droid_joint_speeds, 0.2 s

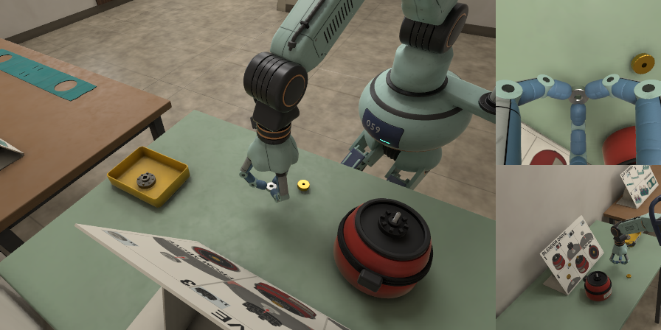R joints -8 34 82 -2 54 -126, 550 84 53, 0 0 -100, -71 70 0, 18, tips 0 -17 132, 15 8 132, -14 8 132. Torso joints 235. Camera 804 402 537, -37 -60 -71, -83 56 -4

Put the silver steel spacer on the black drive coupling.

[-0.01, -0.13, -0.07, 0.00, 0.21, 0.00, 0.98, 0.000, 0.000, 0.000, 0.000, 0.000, 0.000, 0.000, 0.000, 0.000, 0.000]
